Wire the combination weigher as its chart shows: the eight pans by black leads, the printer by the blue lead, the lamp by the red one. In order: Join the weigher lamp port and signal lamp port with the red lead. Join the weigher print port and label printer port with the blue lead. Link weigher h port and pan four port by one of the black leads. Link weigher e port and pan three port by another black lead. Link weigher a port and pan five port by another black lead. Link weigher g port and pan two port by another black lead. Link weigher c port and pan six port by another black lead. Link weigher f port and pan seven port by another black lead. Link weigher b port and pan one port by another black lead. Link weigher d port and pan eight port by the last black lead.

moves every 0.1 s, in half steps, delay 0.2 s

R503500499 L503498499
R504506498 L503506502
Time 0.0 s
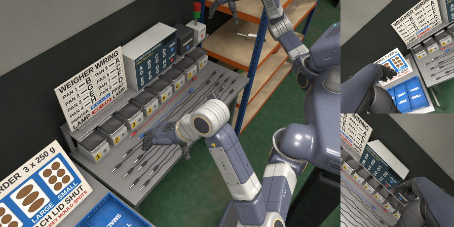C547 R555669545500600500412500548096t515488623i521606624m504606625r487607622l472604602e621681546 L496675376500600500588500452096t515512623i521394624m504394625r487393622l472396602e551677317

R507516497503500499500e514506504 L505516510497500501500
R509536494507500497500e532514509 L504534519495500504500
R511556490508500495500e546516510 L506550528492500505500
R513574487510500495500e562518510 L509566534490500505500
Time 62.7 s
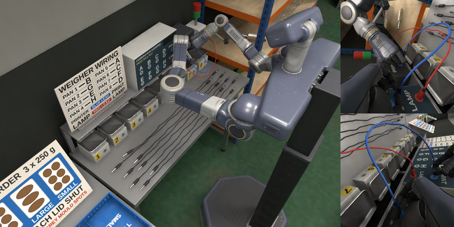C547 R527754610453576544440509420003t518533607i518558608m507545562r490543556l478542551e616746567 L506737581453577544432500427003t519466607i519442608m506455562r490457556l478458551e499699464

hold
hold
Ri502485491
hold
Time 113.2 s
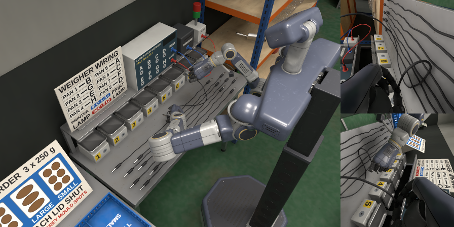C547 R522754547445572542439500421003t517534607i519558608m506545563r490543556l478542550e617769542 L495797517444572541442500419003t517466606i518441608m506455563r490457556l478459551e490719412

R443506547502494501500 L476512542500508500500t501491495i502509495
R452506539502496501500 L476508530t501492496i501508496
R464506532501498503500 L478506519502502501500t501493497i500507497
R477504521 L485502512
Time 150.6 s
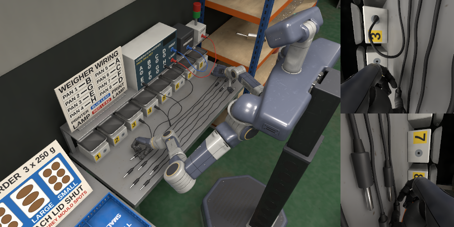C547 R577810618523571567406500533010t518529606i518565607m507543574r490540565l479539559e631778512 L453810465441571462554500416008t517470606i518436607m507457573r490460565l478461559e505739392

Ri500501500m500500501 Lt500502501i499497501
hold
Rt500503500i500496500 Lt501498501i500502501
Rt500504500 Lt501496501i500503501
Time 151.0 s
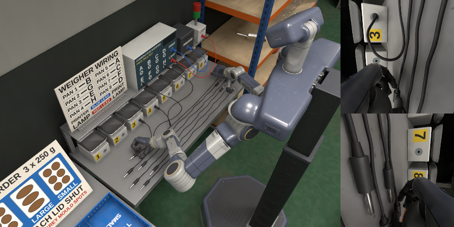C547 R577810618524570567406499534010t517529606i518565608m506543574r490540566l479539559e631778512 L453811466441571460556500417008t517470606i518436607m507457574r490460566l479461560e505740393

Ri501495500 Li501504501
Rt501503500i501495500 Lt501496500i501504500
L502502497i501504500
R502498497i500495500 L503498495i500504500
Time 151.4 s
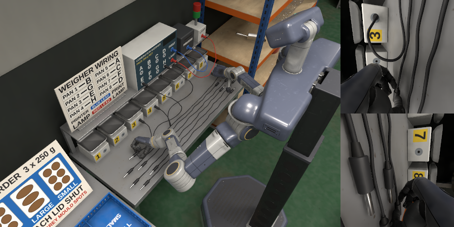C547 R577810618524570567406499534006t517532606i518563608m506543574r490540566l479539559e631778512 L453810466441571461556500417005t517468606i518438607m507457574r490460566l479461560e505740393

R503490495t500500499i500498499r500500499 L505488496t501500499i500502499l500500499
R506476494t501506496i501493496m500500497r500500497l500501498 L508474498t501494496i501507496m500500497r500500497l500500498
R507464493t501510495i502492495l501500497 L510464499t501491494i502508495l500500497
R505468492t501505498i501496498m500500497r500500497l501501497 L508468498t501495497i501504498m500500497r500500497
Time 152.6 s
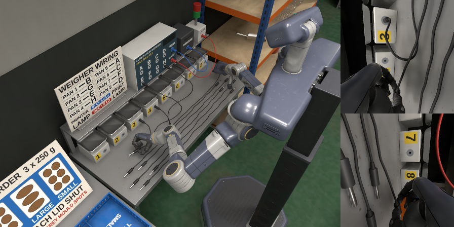C547 R577803616524571567406500534003t518534606i518559607m506544567r490540559l479540554e631778511 L454803465441571460556500417002t517466606i518441607m507457567r490460559l479460554e505737391

R501498498m500501498r500501498 Le556566490
Lm500499498r499499499e560566498
Rm500501498r499501499l500501499 Le561564505
Le562560510
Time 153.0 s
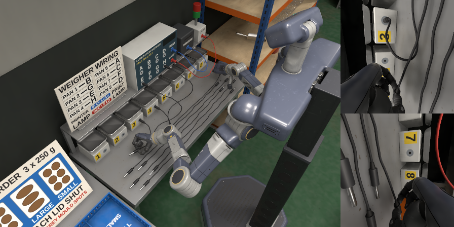C547 R577803616524570567406500534003t518534606i518559607m506544564r490541557l478541552e631778511 L455803465442571460556500417003t517466606i519441607m507456564r490459557l478459552e513746389

Lr500498499e563558516
Le565556524
Le564552530
Le563546535
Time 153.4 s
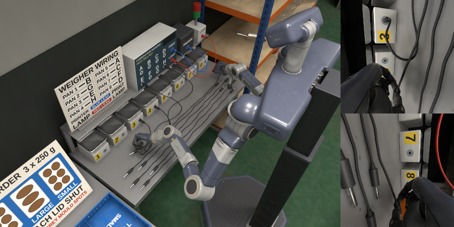C547 R577803616524571567406500534003t518534606i518559607m506545562r490542556l478542551e631778511 L454803465442571460556500417003t517466606i519441607m507455563r490458556l478459551e526760391

Le562542541
Le561536545
Le556532549
Le552526549
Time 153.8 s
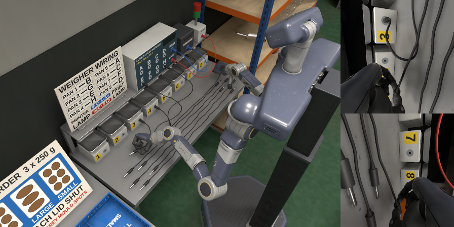C547 R577803616524571567406500534003t518534606i518559607m506545562r490542556l478542551e631779511 L454803465442571460556500417003t517466606i519441607m507455563r490457556l478459551e540770399

Le547522549
Le540516546
Le532510539
R499496497500498500500 L506492499501502503500
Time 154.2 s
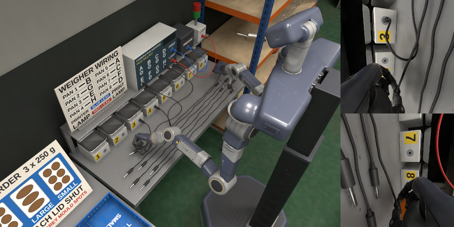C547 R577803616524571567406500534003t518534606i518559607m506545562r490542556l478542551e631779511 L454803466442571461556500417003t517466606i519441607m507455563r490457556l478459551e552776409

R496494495500492500500 L512484500500506500500e523504517
R489490491500484500500 L519470500500512500500
R486486489500478500500e509500508 L527458503500520500500
R482482487498472499500e509500513 L534444502500524500500
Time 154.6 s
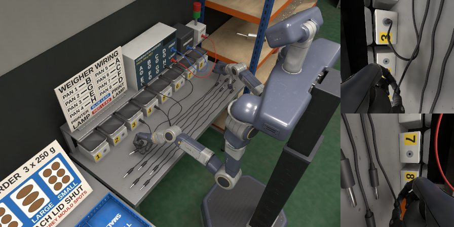C547 R577803616522571567405500532003t518534606i518559607m506545562r490542556l478542551e631778511 L455801466441571462554500416003t517466606i519441607m507455563r490457556l478459551e558778416

R481480486497468501500t500508496i501493497r500501500e506498513 L537434504500526500500
R476480482499464502500t500507496i501494497e505498518 L539432506500528500500t502493497i501507497
R477480483500464500500t500509495i501492496 L541436507500530500500t502491496i501508496
R474482481500464500500t501507497i501494497 L539438513500530500500t502489495i502509495
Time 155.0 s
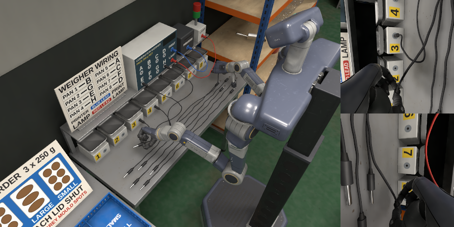C547 R572799613508571570401500512003t518534606i518559608m506545562r490542556l478542551e632778513 L462790467435571473539500408003t517466606i519441607m507455563r490457556l478459551e566778422

R472486480498464499500 L538438519498528499500t502487493i502511494
R468492480498466499500i501493497 L533442526498528499500t502486492i503512493
R464498478499466502500 L531444534501530498500t502485492i502513492
R463504477499464502500 L528442539501530498500
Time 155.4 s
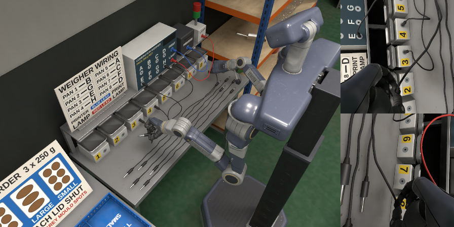C547 R565796610489571569401501484003t517534606i518559608m506545562r490543556l478542551e634778518 L470775471430570487518500402002t518466606i519441607m507455563r490457556l478459551e564779419

R463506477498464499500 L527440540500528500500t503486493i496513492
R463508477498466499500 L527440540500528500500t504488494
R463508477500466500500 L528440539501528498500t505490496i496512493
R463506477500464500500 L528442539501528498500t505488494
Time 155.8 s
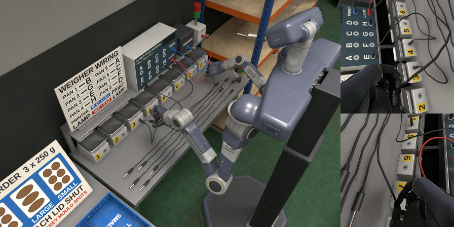C547 R556796605471572563409500458003t517534606i518558608m506545562r490543556l478542551e635776525 L476763480429571503495500400000t515463605i525442607m507455563r490457556l478459551e545775407

R461506476497464501500 L528442539500530500500t503489494i502511493e413450492
R461506476497466501500 L527442540500530500500t502487493i501512492
R458504473500470500500 L527442540500528500500t502488494i501512493
R453504466500474500500 L527440540500528500500t502489494i502510494l500499499
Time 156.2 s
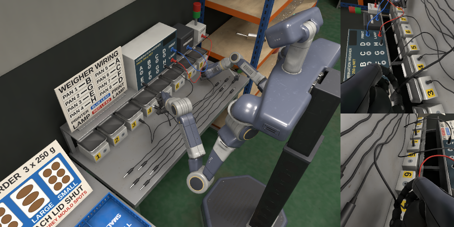C547 R547798599456572553424500436003t517534606i518558608m506545562r490543556l478542551e634774533 L482750490432571518473500404001t518465606i520442608m507455563r490457556l478459551e525765404

R451504458500480500500 L525442539501528498500t501491496i500509495m500499500
R450504448500486500500 L517454541503526499500t501493497i501506497
R448504439499492502500 L504466543502524501500t501491496i501508496
R446502435499496502500e486502496 L488482549500522500500t502490495i502509495
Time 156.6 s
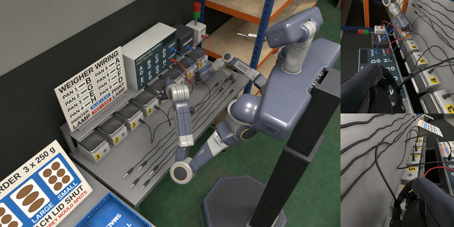C547 R536799592446573543438500422003t517534606i518558608m506545562r490543556l478542551e631771540 L488737500438571532453499412002t518465606i519442608m507455563r490457556l478458550e509753409

R444500434500496500500 L475498555500518500500t501488494i502511494
R446502435500496500500 L467510557502514501500t502486493i503512493
R446506435500496500500 L462516557502512501500t502485492i503513492
R448506439502496501500 L461516551502510501500i501514490
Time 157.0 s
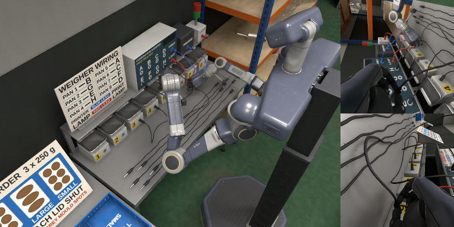C547 R524800578444573540442500419003t517534606i518558608m506545562r490543556l478542551e628772539 L486733511444572542439499420002t518465607i518442608m507454563r490457556l478458550e502747416

R452506441t501509496i501492496 L462512545502506501500i499515490
R457504447500498500500t501510495i502490495 L469508535500504500500i503514491
R466502460t501509496i501492496 L475506525t501487493i502513492
R476502471t501508496i501493496 L483502515t501488494i502511493
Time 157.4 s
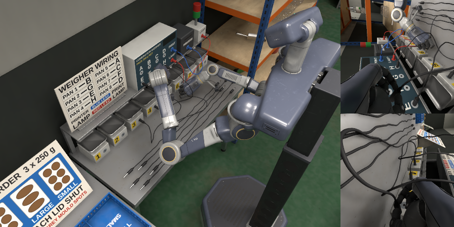C547 R512802565443573538444500417003t517534606i518558608m506545562r490543556l478542551e623772538 L477736523447571546434500425001t518465606i519442608m507454563r490457556l478458550e500744423

R485502483 L492500509t501493497i501508496e495492504
R494500491 L498500503t502494497i499507496
hold
R503498499 Li501507496
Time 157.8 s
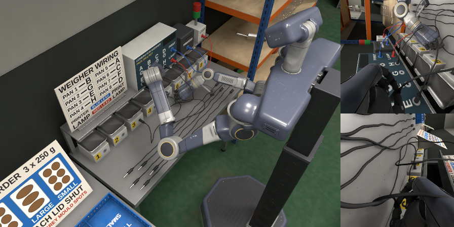C547 R506803558443573538444500417003t517534606i518558608m506545562r490543556l478542551e620771538 L473738528448571547433500426002t518465607i518442608m507454563r490457556l478458550e498742426

hold
hold
hold
hold
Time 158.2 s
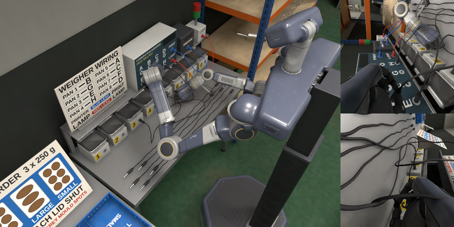C547 R505803558443573538444500417003t517534606i518558608m506545562r490543556l478542551e620771538 L473738528448571547433500426002t519465607i519442608m507454563r490457556l478458550e498742426

hold
L500498500497500493500
R500498500 L499498502490500486500
R499498502500502500500 L499496502482502479500
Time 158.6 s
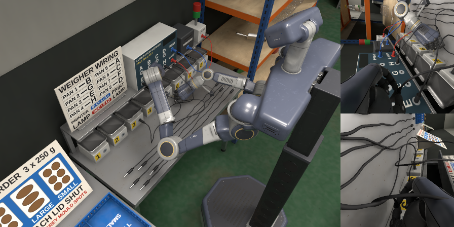C547 R506803558443573538444500417003t517534606i518558608m506545562r490543556l478542551e620771538 L473738528448571547433500426002t519465607i519442608m507454563r490457556l478458550e498742426

R498498503498504499500 L499496502480502476500
R496496502498504499500 L496496502478502475500
R496496502500504500500 L497496505479502477500
R496498502 L497496505486500484500t500493497
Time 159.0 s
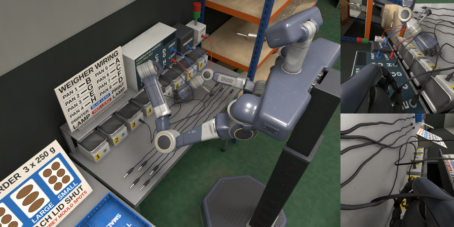C547 R505803558444573539443500418003t517534606i518558608m506545562r490543556l478542551e619771539 L472738528459583538432501426002t519465607i519442608m507454563r490457556l478458550e495735431

R496500502 L495496504
R495498504 L493498503502500504500
R494498506 L495498504510500511500
R494498506 L495498504516500520500
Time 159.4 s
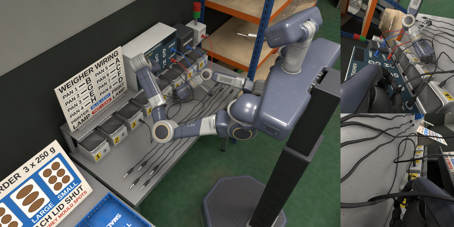C547 R504803559445573540442500419003t517534606i518558608m506545562r490543556l478542551e618771539 L471738529470591529432502427002t518465607i519442608m507454563r490457556l478458550e493729436

R492498505 L497498505520500524500
R495498504 L498498503519500522500e508526476
R499498502 L499496502514500516500
R500498500 L502496501507500507500
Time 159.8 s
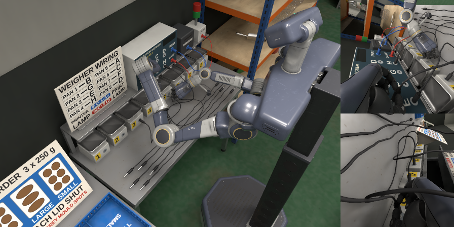C547 R502803561445573540441500419003t517534606i518558608m506545562r490543556l478542551e616769541 L469738530459583539432500427003t519466607i519442608m507454563r490457556l478458550e494734433

L503498499503500502500
hold
hold
hold
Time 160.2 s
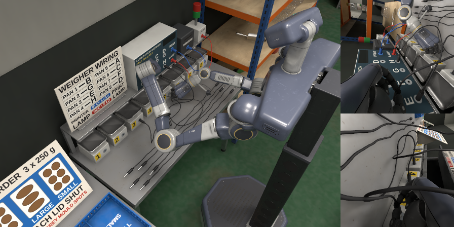C547 R501803561445573540441500419003t517534606i518558608m506545562r490543556l478542551e616769541 L469737531453577544432501427003t519466607i519442608m507454563r490457556l478458550e495736430

Lt498492496
hold
hold
hold
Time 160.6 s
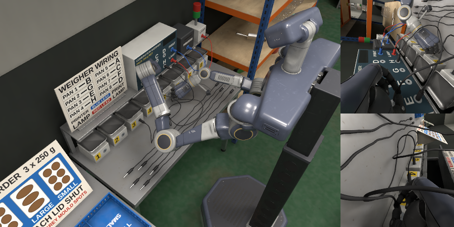C547 R501803561445573540441500419003t517534606i518558608m506545562r490543556l478542551e616769541 L469737531453577544432501427003t519466607i519442608m507454563r490457556l478458550e495736430

R498498503 L500498500
R495498504 L496498502
R493498507t501509496i502492496 L494498506
R493498507t501510495i502491495 L494500506t500491495i502509495l500500501
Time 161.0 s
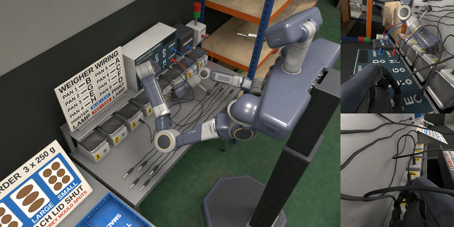C547 R501803561445573540442500419003t518534606i518558608m506545562r490543556l478542551e616769542 L469737531453577544432501427003t518466607i519442608m507454563r490457556l478458550e495736430

R494498506t500512494i502489494 L495500504t500489494i502510494
Rt500510496i501491496 Lt500491496i501508496
Rt500503499i501497499 Lt500497499i500503499l500500499
Rt500499500i500501500 L499498502t500501500i499499500
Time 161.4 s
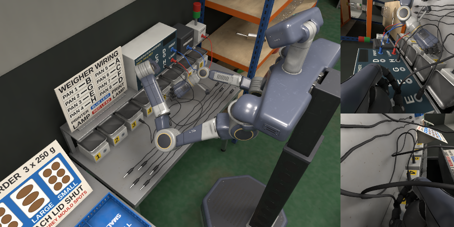C547 R500802562445573540442500419003t518534606i519558608m506545562r490543556l478542551e614768543 L468737531453577544432501427003t518466607i520442608m507454563r490457556l478458551e495736431

Rt500498500i500502500 Lt500503500i500498500
Rt500496501i500504500 Lt499504501i499496500
Rt500496500 Lt500504502i500496500
Rt500498500i500504500m500499502r500499502l500499501 Lt500502500m500501502r500501502l501500501
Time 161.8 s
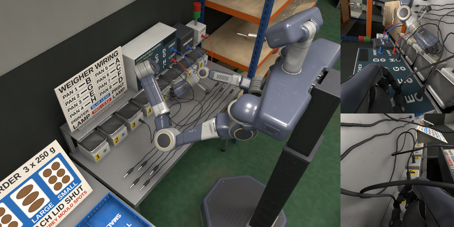C547 R500802562445573540441500419005t518533607i519559608m506545562r490543556l478542551e614768543 L467737532453577544432501427005t518467607i519441608m507454563r490457556l477458550e495736431

Ri499502500m500499506l500498504 Li500498500m500502506r500502504l501502505
R504500498m500500507r500498506l501497504 L505500496i499499500m500502507r500504505l501502504
R509502494502502501500m500500506r500499504l501499505 L507502493502494504500t499500499m500501507r500502506l500501504
R516502489502506504500m500500506 L512504489505490508500m500500506r500500504
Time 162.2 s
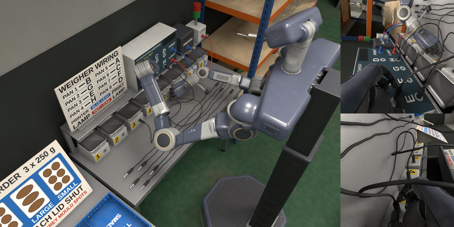C547 R500802562445573540441500419010t518529607i518564608m507544565r490542558l478541552e614768543 L467737532453577544432501427009t518470608i519437608m507456565r490458557l478458552e495736431

R518500486504506505500r500500502l501500503 L516504486508490510500r500499503l500500502
R516498489504504505500m500500503r500500502l500500502 L515502488508490510500r500500502
R511498493r500500502l500500502 L510500492r500500502l500500502
Rr500500502 Lr500500502
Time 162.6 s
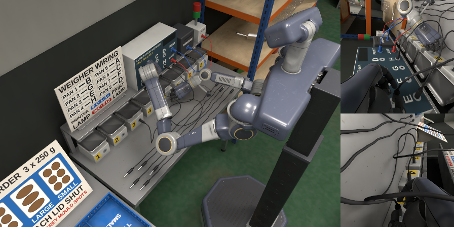C547 R502803561444571543439500421010t518529607i518564608m507544573r490541562l479539557e618771539 L469738530447573544436500423009t517470607i518436608m507457573r490459563l478460556e497740428

R500500500r500500502
R500500500t499505500i500496500r500499502 Lt500496500i500504500l501501502
Ri500495500 Lt500495500i500505500
Rt500505500i501495500
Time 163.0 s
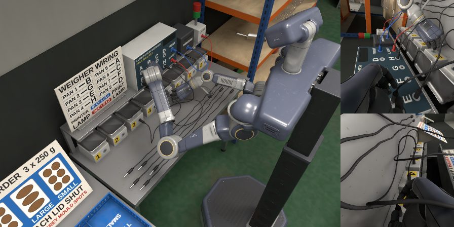C547 R503803560444570544439500421010t518529607i518564608m507544574r490541565l478539559e619772538 L470738529445571544438500421009t517470606i518436608m507457574r490459566l478460558e498742427

Ri500496500 Li500504500
Ri500497500 Lt500499500i500503500
Rt500501500 Lt500499500
Rt500499499 Lt500498500
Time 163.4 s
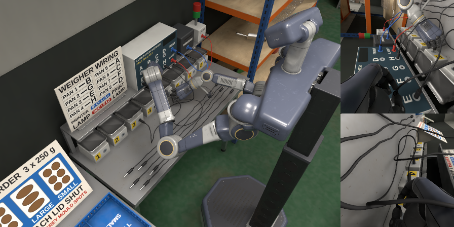C547 R503803560444570544438500421001t518535607i518558608m507544574r490540566l478539559e619772538 L470738529445571544438500421002t517466607i518441608m507457574r490459566l479461559e498741427

Rt500502498i501496498r500500499 Lt501499498i501504498
Rt500502500i500500499r500501500 Lt501494496i502508496m500500497r500500497l500500498
Rt500503499i500497499r500500499 Ll501500497
Rt501504498i501495498m500500497r500500497l501500497 Lt500497499i500504498m500500497r500500497
Rt500505497i501494497 Lt500498500m500500497r500500497l501499498
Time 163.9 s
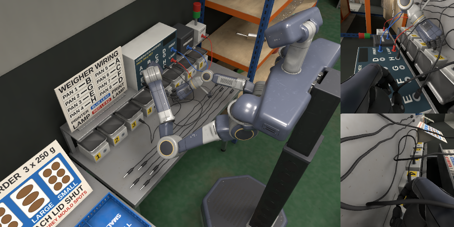C547 R503803560444570544439500421000t518536606i519556607m507544574r490540566l478539559e619772538 L470738529445571544438500421000t518463605i519444607m507457573r490459565l479461559e498741427

Ri501494497m500500497r500500497 L501498498t500499500i500503499m500500497r500500497l500500498
R498498503t500504498i501495498m500500497r500500497l501501498e497492512 L496498502m500500497l500500498
R495498508t500503498i501496498m500500497l501501498 L491498506m500500497r500499498l500500498
R490496512t500503499m500500497r500500497l500500498 L487498509m500499499l500499499
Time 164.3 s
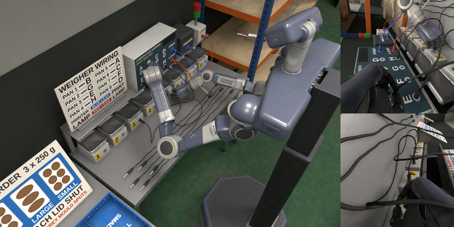C547 R503803560444570544439500421000t518537606i519556608m507544571r490540563l479539556e619772538 L470738529445571544438500421000t517463605i519445607m507456569r490459561l479460555e498741427

R487498513m500500497r500501498l500500498 L484500511
R486498515500502500500t499503499 L484500511
R483498515t499503499l500501499 L481498512
R481500519t499504498m500501499r500501499l500501499 L477498514
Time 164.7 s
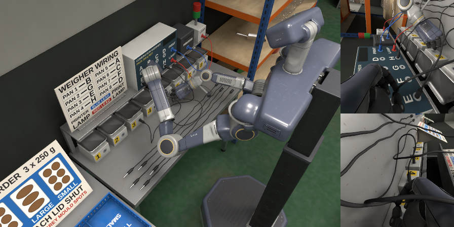C547 R502803560444571543439500421000t519536606i519556608m507544567r490540560l479540554e618770540 L469738530445571544438500422000t518463605i519445607m507456567r490459559l479459554e498741428

R483500520t499505498i500495498m500501498r500501498l500501499 L473498514t499497500i500504499m500500499r500499499l500500499
R487500520m500501498l500501498 L475498510m500500498r500499498
R491498518t499506498i501494498m500500498r500501498 L478498505m500500497l500499498
R491496518t499507498i501493498 L481496504t500496499r499499498
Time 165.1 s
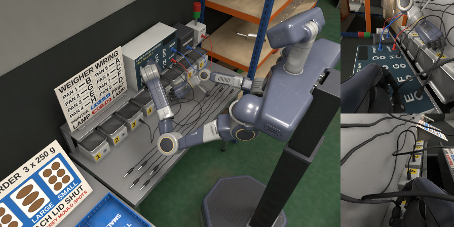C547 R500803562444571543438500421000t519536606i519555607m507545565r490542558l478541553e615769542 L467738532445571544438500422000t519463605i519445607m507456567r490458559l478459554e497739430

R489496517t499508497i501492497r499501499 L481496507m500499498
R488498516
Rt499507497i501493497 L483498508
R488500519 L481498507
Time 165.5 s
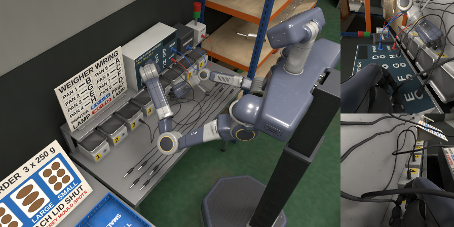C547 R500803562444571543439500421000t519536606i519556607m507545563r490542556l478542551e615768542 L467738532445571544437500422000t519463605i519445607m507455564r490457557l478458552e497739430

R491502518 Li501505499r500500499l500500499
R495500516 L486498503
R499500509t499508497i501492497 L491498499
R504498505 L499498494
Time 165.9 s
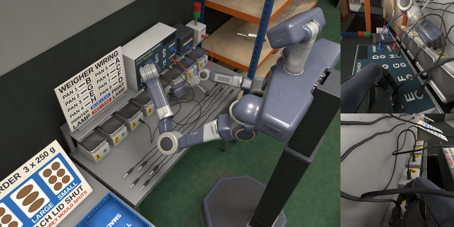C547 R500803562444571543439500421000t519536605i519556607m507545563r490543556l478542551e615768542 L467738532445571544437500422000t519463605i519445607m507455563r489457557l478458551e497739430

R506498501 L503498492t499497499i500504498
R506498501t499505498i501496498m500500502r500500502l500499501 L504498493t499499500i500501499m500501502r500501502l501500501
R506498501t499498501i500503499m500499507r501497504l500499503 Lt499504502i499495499m500502507r500501504l501502505
Rt499494501i499507500m500499509r500498508l501498506 Lt500507502i499492500m499500508r500502508l500501505
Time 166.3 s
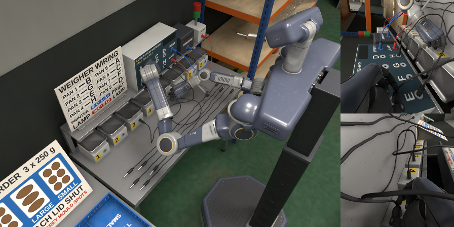C547 R500803562444571543438500421000t519536606i519556608m507545563r490543556l478542551e616769541 L467738532445571544438500422000t518463605i519445608m507455563r490457556l478458551e497740429

Rt499492502i499508500m499500506 L504498498t500507502i499492500m499500506l501502507
Rm499500505r500500505 Lt500504500r500501505
Rt500498499i500502500m500500502l500500502 Lm500500502
Rm500500502r500500502l500500502 Lm500500502r500500502
